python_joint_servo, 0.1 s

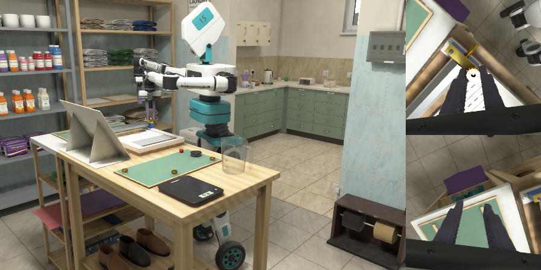R joints 99 76 -83 116 -82 103 -128, 378 -360 177, 0 -1 -100, 19 98 0, 38. L joints 92 -12 -88 78 91 -92 160, 372 -143 110, 1 0 -100, -94 34 -1, 23. Torso joints 404. Base. Camera 986 1865 572, -42 -87 -26, -90 43 1
right.servo_j([1.723, 1.318, -1.447, 2.018, -1.423, 1.799, -2.234])
right.gripper.move(0.038)
left.servo_j([1.603, -0.210, -1.540, 1.353, 1.591, -1.601, 2.788])
left.gripper.move(0.023)
torso.move(0.404)
base.move(0.000, 0.000, 0.000)

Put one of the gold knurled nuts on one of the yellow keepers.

left.servo_j([1.600, -0.207, -1.543, 1.355, 1.588, -1.598, 2.787])
left.gripper.move(0.014)
